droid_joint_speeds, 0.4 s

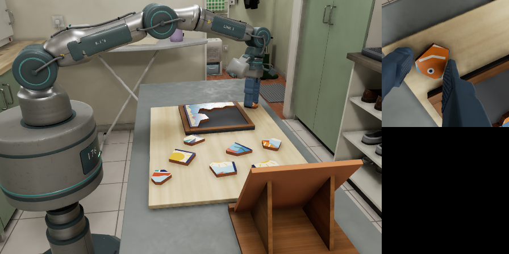R joints -25 68 40 -9 81 -129, 705 268 892, -8 -20 -98, -41 -89 22, 47. Torso joints 178. Base. Camera 627 -900 1355, -12 89 -44, 99 12 -2

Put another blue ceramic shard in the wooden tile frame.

[0.00, -0.02, 0.04, 0.00, -0.04, 0.01, 0.60, 0.000, 0.000, 0.000, 0.000]
